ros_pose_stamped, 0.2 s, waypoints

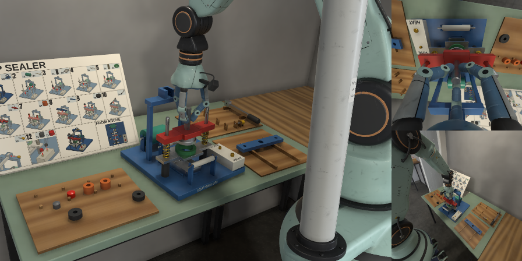R 403 101 180, -1 -1 -100, 43 90 -1, 9, tips 0 -14 146, 12 5 146, -10 5 146. Base. Camera -325 650 571, 71 -56 -43, -60 -80 7
pose: {position: {x: 0.4034, y: 0.1008, z: 0.1799}, orientation: {x: -0.220, y: -0.975, z: 0.006, w: 0.001}}
gripper: {position: 0.0094}
thumb: {thumb_x: 0.0000, thumb_y: -0.0142, thumb_z: 0.1456}
index: {index_x: 0.0117, index_y: 0.0055, index_z: 0.1455}
middle: {middle_x: -0.0099, middle_y: 0.0049, middle_z: 0.1458}
base: {forward: 0.0000, left: 0.0000, turn_left: 0.000}

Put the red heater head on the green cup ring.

pose: {position: {x: 0.4030, y: 0.1008, z: 0.1766}, orientation: {x: -0.220, y: -0.975, z: 0.006, w: 0.001}}
gripper: {position: 0.0082}
thumb: {thumb_x: 0.0000, thumb_y: 0.0050, thumb_z: 0.1344}
index: {index_x: -0.0106, index_y: -0.0099, index_z: 0.1286}
middle: {middle_x: 0.0121, middle_y: -0.0101, middle_z: 0.1288}
base: {forward: -0.0005, left: 0.0000, turn_left: 0.000}
